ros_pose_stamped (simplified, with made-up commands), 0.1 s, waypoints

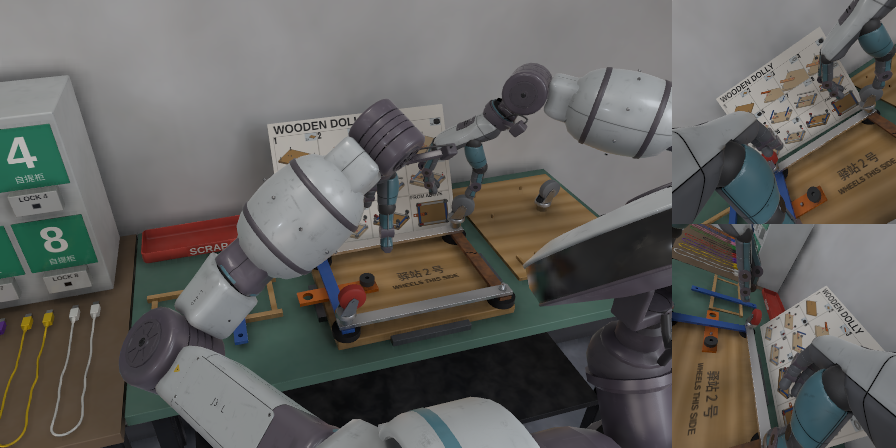R 810 -126 176, -1 0 -100, 58 82 0, 56, tips 21 20 153, 30 96 154, 6 96 154. L 688 86 213, 0 0 -100, -100 0 0, 119, tips 21 14 152, 30 -130 154, 6 -130 154. Base. Camera -89 341 771, 80 -19 -57, -25 -97 -3
right_pose: {position: {x: 0.8098, y: -0.1262, z: 0.1756}, orientation: {x: -0.303, y: -0.953, z: 0.001, w: 0.002}}
right_gripper: {position: 0.0556}
right_thumb: {thumb_x: 0.0211, thumb_y: 0.0199, thumb_z: 0.1529}
right_index: {index_x: 0.0297, index_y: 0.0958, index_z: 0.1544}
right_middle: {middle_x: 0.0055, middle_y: 0.0961, middle_z: 0.1543}
left_pose: {position: {x: 0.6883, y: 0.0857, z: 0.2126}, orientation: {x: 0.707, y: -0.707, z: 0.000, w: 0.000}}
left_gripper: {position: 0.1190}
left_thumb: {thumb_x: 0.0214, thumb_y: 0.0135, thumb_z: 0.1519}
left_index: {index_x: 0.0299, index_y: -0.1296, index_z: 0.1536}
left_middle: {middle_x: 0.0058, middle_y: -0.1301, middle_z: 0.1545}
base: {forward: 0.0000, left: 0.0000, turn_left: 0.000}

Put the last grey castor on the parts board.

right_pose: {position: {x: 0.8122, y: -0.1301, z: 0.1766}, orientation: {x: -0.380, y: -0.925, z: 0.000, w: -0.002}}
right_gripper: {position: 0.0557}
right_thumb: {thumb_x: 0.0210, thumb_y: 0.0198, thumb_z: 0.1528}
right_index: {index_x: 0.0297, index_y: 0.0960, index_z: 0.1544}
left_pose: {position: {x: 0.6883, y: 0.0856, z: 0.2125}, orientation: {x: 0.707, y: -0.707, z: 0.000, w: 0.000}}
base: {forward: 0.0005, left: -0.0003, turn_left: 0.000}
